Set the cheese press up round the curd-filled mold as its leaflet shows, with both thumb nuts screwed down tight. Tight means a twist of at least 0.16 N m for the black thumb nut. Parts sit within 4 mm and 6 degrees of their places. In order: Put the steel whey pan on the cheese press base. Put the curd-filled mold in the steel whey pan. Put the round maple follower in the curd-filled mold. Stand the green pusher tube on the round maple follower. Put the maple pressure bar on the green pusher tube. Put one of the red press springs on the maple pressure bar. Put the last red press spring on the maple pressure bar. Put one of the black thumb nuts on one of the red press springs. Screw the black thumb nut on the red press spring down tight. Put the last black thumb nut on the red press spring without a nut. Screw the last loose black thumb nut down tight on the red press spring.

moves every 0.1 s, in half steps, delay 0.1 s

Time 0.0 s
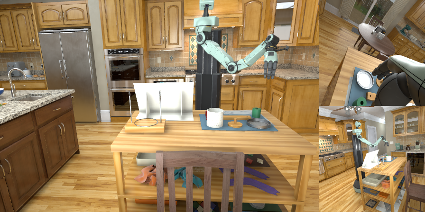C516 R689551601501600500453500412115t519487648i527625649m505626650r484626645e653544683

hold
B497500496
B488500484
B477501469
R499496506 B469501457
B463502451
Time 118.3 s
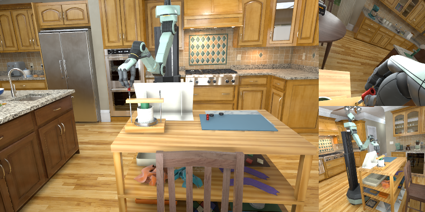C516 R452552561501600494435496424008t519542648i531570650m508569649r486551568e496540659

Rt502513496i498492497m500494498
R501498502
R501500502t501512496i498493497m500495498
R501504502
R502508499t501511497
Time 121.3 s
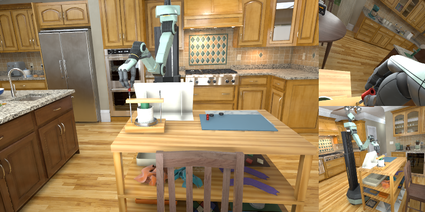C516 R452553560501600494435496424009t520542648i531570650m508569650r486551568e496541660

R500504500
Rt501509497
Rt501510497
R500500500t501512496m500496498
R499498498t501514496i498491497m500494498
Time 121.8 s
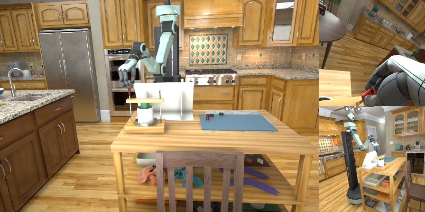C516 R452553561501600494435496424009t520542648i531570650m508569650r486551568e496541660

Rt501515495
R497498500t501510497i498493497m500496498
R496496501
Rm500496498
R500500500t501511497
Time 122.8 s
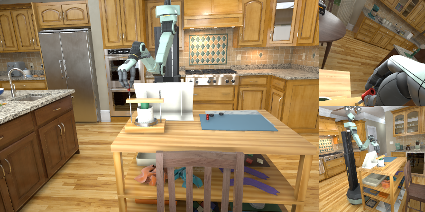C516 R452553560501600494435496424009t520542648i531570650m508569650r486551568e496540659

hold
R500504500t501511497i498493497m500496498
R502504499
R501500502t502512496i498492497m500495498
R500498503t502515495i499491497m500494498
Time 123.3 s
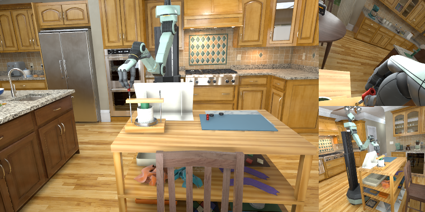C516 R452553560501600494435496424009t519542648i530570649m508569649r486551568e496541660

R498500501t502513496i499492497m500495498
R500502500
hold
R500504500
R500504500
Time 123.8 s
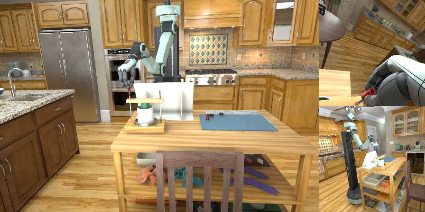C516 R452553561501600494435496424009t520542648i531570649m508569650r486551568e496541660

R501500502t502514496i498491497m499494498
Rt502516495i498490497
Rt502517494m499493497
R500502500t502513496i498492497m500495498
Ri498491497
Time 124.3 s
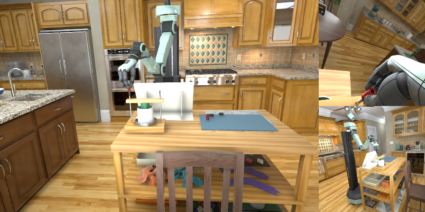C516 R452553561501600494435496424008t520543648i531570650m508569650r486551568e496541660

Rt502511497i498492497
R501502502t502513496i498491497
R504500502t502515495i498490496m500494497
Rt502517494m500493497
R503496498t501513496i499491497m500495498
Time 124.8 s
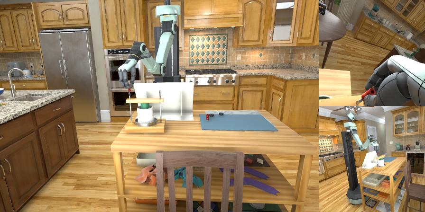C516 R452553561501600494435496424008t520542648i530570650m508569650r486551568e496541660

R502492499t501511496i499492497m500496498
hold
R500500500
R500504500t502513496m500495498
Rt502516495i498491497m500494498
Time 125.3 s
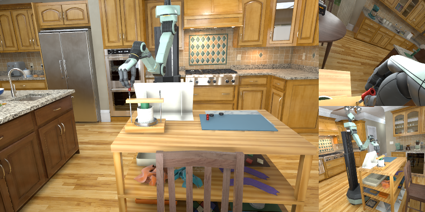C516 R452553561501600494435496424009t519542648i531570649m508569649r486551568e496541660

R500502500
R500502500
Rt502515496
R500504500t502514496
hold
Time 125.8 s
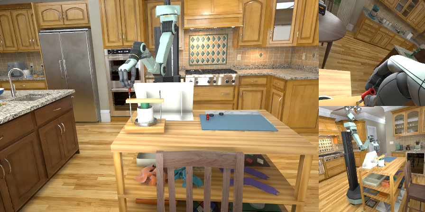C516 R452553561501600494435496424009t520542648i530570649m508569650r486551568e496541660

R502500499t502515495
R502498496t502517494m499493497
hold
R499498498t501512497i499492498m500495498
R499496498t501511497i499492497
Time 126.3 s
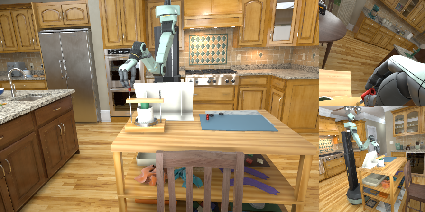C516 R453553560501600494435496424008t520542648i530570650m508569650r486551568e496541660

hold
R500500500t501511496i498493497m500496498
R500502500t501510497i498494498
R500502500
R500502500t501512497i499493498
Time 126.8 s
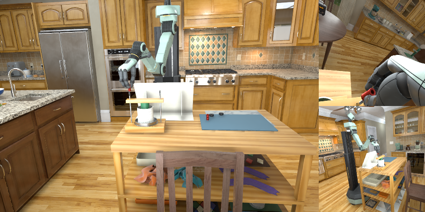C516 R452553560501600494435496424009t520541648i530570649m509569650r486551568e496540659

R500502500
R500502500
hold
R501502502t501510496
R498500501
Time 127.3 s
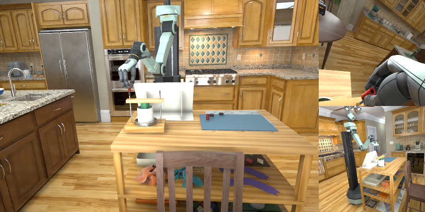C516 R452553560501600494435496424009t520542648i531570650m509569650r486551568e496540659

R496498498
Rt502511497
R500496500t502514496i498492497m499494498
R498496501t502515496
R498498501
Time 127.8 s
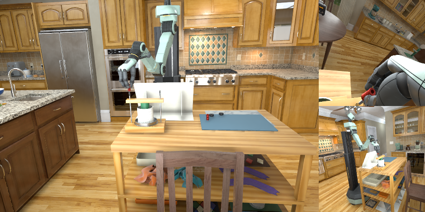C516 R452553560501600494435496424009t520542648i531570650m508569650r486551568e496540659

R500500500t502514496
R500502500t502512496
hold
R500502500t501511497m500496498
R502502499i499493498
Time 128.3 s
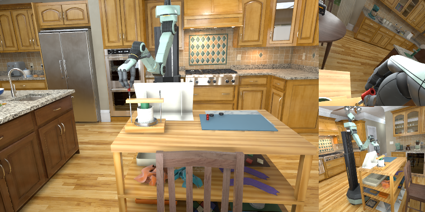C516 R452553560501600494435496424009t520542648i531570650m508569650r486551568e496540659

R501502502t501511497
R501504502
R500504500
R500502500
R498500501t501513496i498492497m500495498
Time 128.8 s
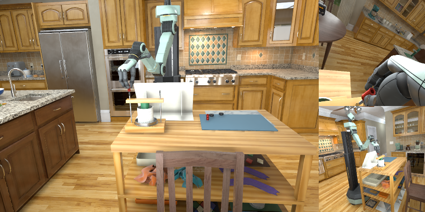C516 R452553560501600494435496424009t520542648i531570650m508569650r486551568e496540659

R497498502t502515495i498491496m500494497
Rt501511496i498492497m500496498
R498496501t501510497i498494498
R500496503t501511497i498493498
Rt502513496i499492497m500495498
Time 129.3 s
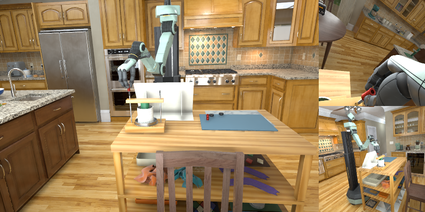C516 R451552560501600494435496424009t520542648i530570650m508569650r486551568e496540659

R500502500
hold
R500502500
R500502500
R500502500
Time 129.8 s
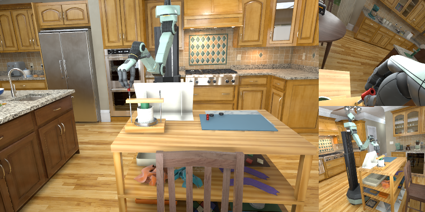C516 R451553561501600494435496424009t520542648i531570649m508569650r486551568e495540660

R500502500
R501504502
R502504499
R500502500t502514496i498492497
Rt502516495i498490497m499493497
Rt502517495
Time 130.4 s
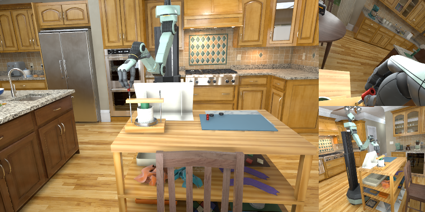C516 R451553561501600494435496424009t520542648i531570649m508569650r486551568e496541660

Rt502516495
Rt502517494i497489496
Rt502516495
R501500502t502515495i497490496
R502500503i498490496
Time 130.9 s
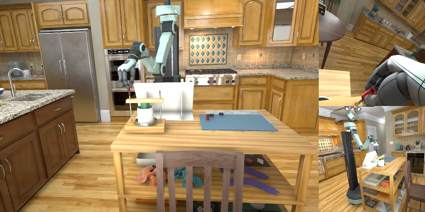C516 R451553561501600494435496424008t520543648i531570650m508569650r486551568e496541660

R501498502t502511496i499492497m500495498
R500496503t501509497m500496498
R501496502t501510497
R503500500t502512496
Rt502513496m500495498
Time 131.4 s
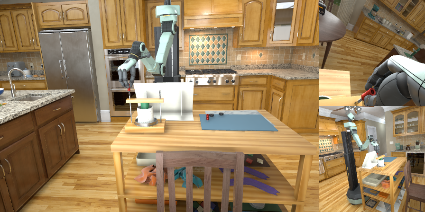C516 R452553561501600494435496424009t520542648i531570649m508569649r486551568e496541660

R500502500i498492497
R500502500
hold
R500502500
hold
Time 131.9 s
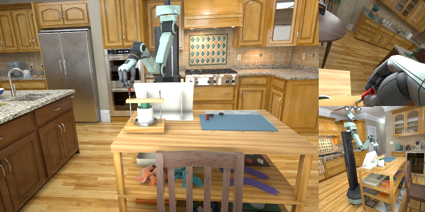C516 R452553561501600494435496424009t520542648i531570649m508569650r486551568e496541660

R500502500
R500502500
R500502500
R500502500
R500502500
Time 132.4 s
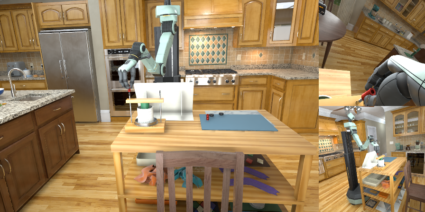C516 R452554561501600494435496424009t520542648i531570649m508569650r486551568e496541660

R500502500
R500502500
R500502500
R501502502
R501502502
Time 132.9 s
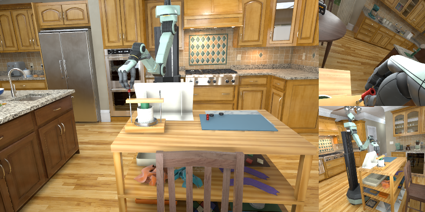C516 R452555561501600494435496424009t520542648i531570649m508569650r486551568e496541661

R502502499
R502502499
R500502500
R500502500
R500504500
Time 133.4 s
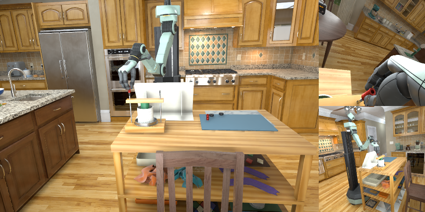C516 R452555561501600494435496424009t520542648i531570649m508569650r486551568e496542661

hold
R500502500
hold
R500502500
R500502500
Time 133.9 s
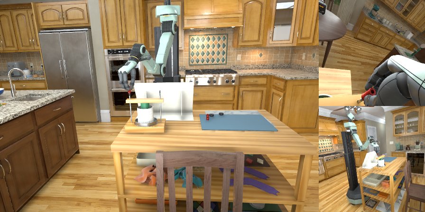C516 R452556561501600494435496424009t520542648i531570649m508569650r486551568e496542661

R500502500
R500502500
R500504500
hold
R500502500
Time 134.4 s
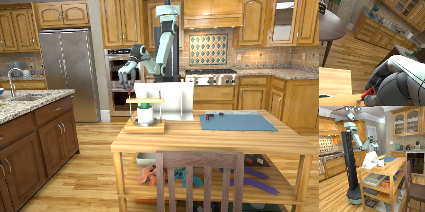C516 R452557561501600494435496424009t520542648i531570649m508569650r486551568e496542661

R500502500
R500504500
hold
R500502500
R502502499
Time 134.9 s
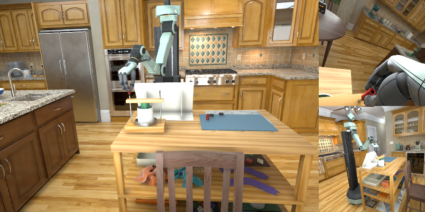C516 R452558561501600494435496424009t520542648i531570649m508569650r486551568e496542662

R502504499
hold
R500502500
R500502500t501513496
R500504500
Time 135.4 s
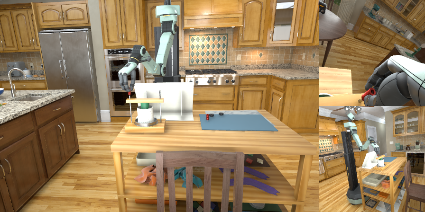C516 R452558561501600494435496424009t520542648i531570649m508569649r486551568e497542662

hold
R500502500
R500502500
R500504500
hold
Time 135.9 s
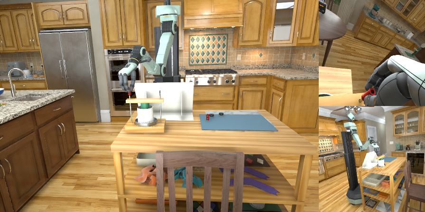C516 R452559561501600494435496424009t519542648i531570649m508569650r486551568e497543662

R500502500
R500502500
hold
R502502499
R502504499
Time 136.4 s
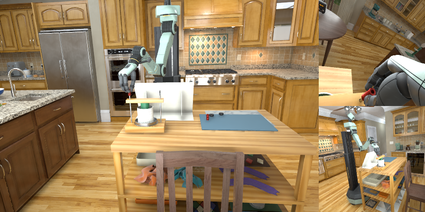C516 R452560561501600494435496424009t519542648i531570649m508569650r486551568e497543662

hold
R500502500
R499502498502500499500
hold
R500502500
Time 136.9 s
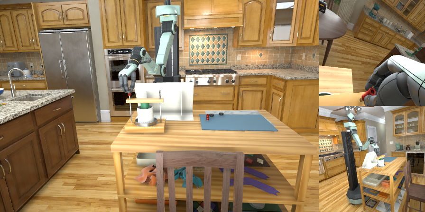C516 R452561561502600495435497424009t519542648i531570649m508569650r486551568e497543662

R500504500t502514496
hold
R500502500
R500502500t502513496
R500504500
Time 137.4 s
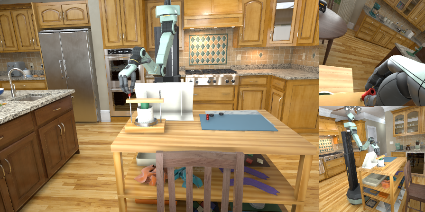C516 R452561561502600495435497424009t519542648i531570649m508569650r486551568e497543662

hold
R502502499m500496498
R502502499
R500502500
R500504500
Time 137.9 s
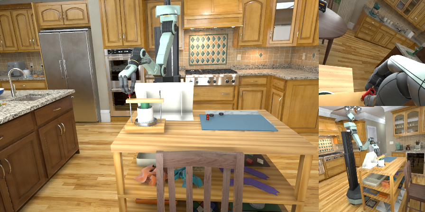C516 R452562561502600495435497424009t519542648i531570649m508569649r486551568e497543662

hold
R500502500
R499502498
hold
R500502500
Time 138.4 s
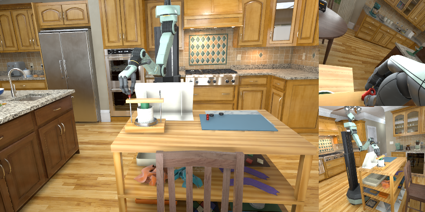C516 R452563561502600495435497424009t519542648i531570649m508569649r486551568e497543663

hold
R502504499
hold
R500502500
R500504500
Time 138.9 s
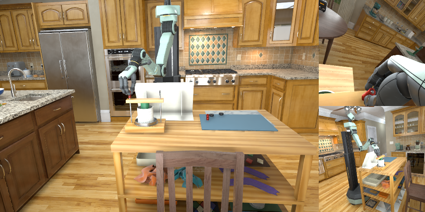C516 R452564561502600495435497424009t519542648i531570649m508569649r486551568e497543663

R500504500503500500500
hold
R499502498
hold
R500500500
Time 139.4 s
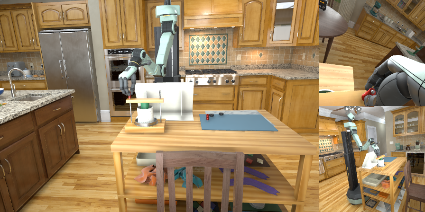C516 R452564561502600496435498424009t519542648i531570649m508569649r486551568e497543663

hold
hold
R500504500
R501510502t502510497i499494498m500497499
R500508503t501503499i500498499m500499499
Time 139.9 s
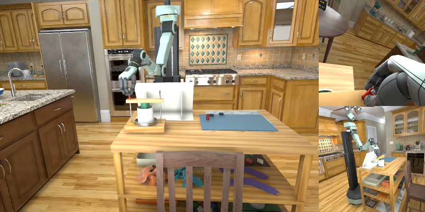C516 R452565561502600496435498424009t519542648i531570649m508569649r486551568e497543663

Rt500499500i500501500m500501500
hold
Rt500499500m500501500
Ri500501500m500501500
Rt500497500i500503500m500503500
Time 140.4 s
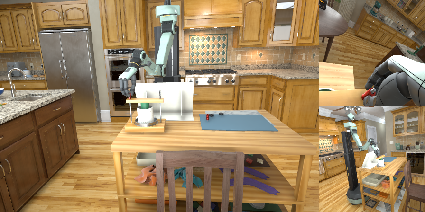C516 R452566561502600496435498424013t520540648i531572649m508571650r486551568e497544663

Rt500493500i500508500m500509500r500499503
R500500500t500492500i500508500m500509500r500498507
Rt500495500r500497508
R500498500r500498507
R500476500r500499505
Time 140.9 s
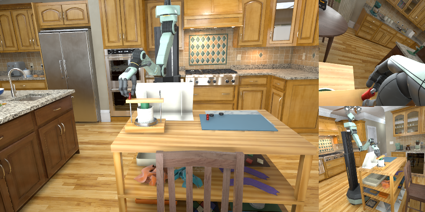C516 R452566561502600496435498424029t519532648i531580649m508581650r486549575e497544663

R500452500t500498500i500501500m500501500
R514442502i500502500m500502500r500500502
R538444506
R567450511
R591460515
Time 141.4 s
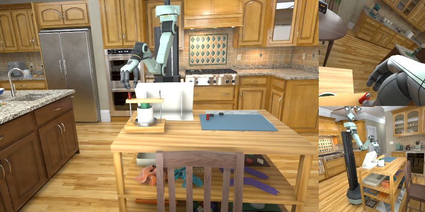C516 R457553562502600495435497424033t519530648i531582649m508583650r486548579e498542660

R602476519
R605492519
R605504514
R606514511
R606524508504498499500
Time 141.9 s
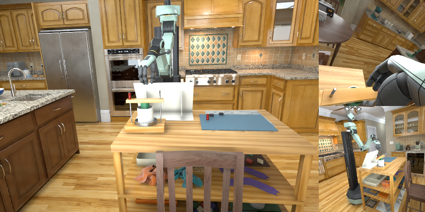C516 R485549567501600495435497424033t519530648i531582650m508583650r486548580e510546663

R607532507
R605536506
R599540506
R596544505503500500500
R595548504
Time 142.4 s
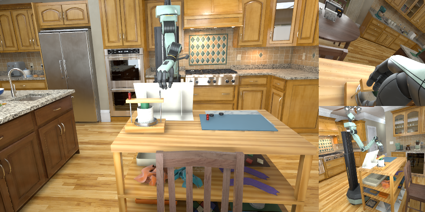C516 R513559569501600497435498424033t519530648i531582650m508583650r486548580e522550669

R594546502502500499500
R595546504502500499500
R594548509
R595552517502500499500
R593556521
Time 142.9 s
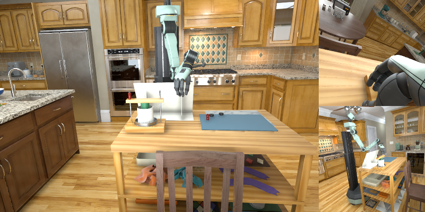C516 R540572571500600499435499424033t519530648i531582650m508583650r486548580e532551673

R590558523
R590558526
R587558526502498499500
R584560528
R580560531
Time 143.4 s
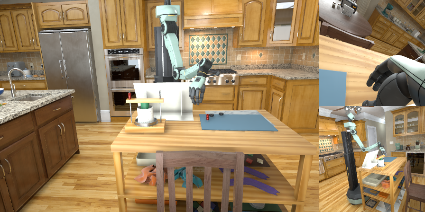C516 R564588578500600500435500424033t519530648i531582650m508583650r486548580e540553679

R569556529
R554548523
R535536515
R516526508
R502516503
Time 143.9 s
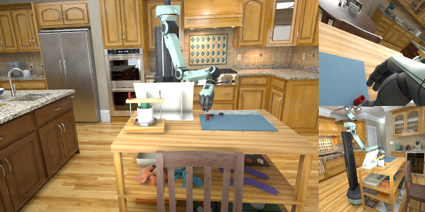C516 R579601585500600500436500424033t519530648i531582650m508583650r486548580e545553682

hold
R500500500500500500500
hold
R500502500
R500522500
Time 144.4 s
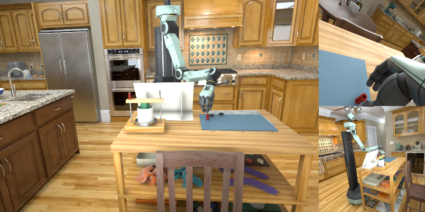C516 R579603585501600500436500424033t519530648i531582650m508583650r486548580e545553682

R498544501t500501500m500499500
R498542501t500504500i500496500m500496500
R498530501t500508500i500493500m500492500
R501518502t500510500i500490500m500490500
R501508502t500510500i500490500m500490500
